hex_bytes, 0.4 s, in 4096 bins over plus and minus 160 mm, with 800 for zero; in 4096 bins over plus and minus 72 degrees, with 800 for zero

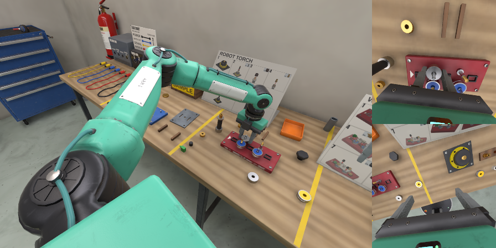R 486 344 228, 0 100 0, 64 0 -77, 110. L 263 533 533, -1 100 1, 68 1 -73, 38. Base. Head 50 40. Camera 577, 0 65 76, 100 0 0

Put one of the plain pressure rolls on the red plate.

8008008008008008000008067FE8048008008008F6800800800800800
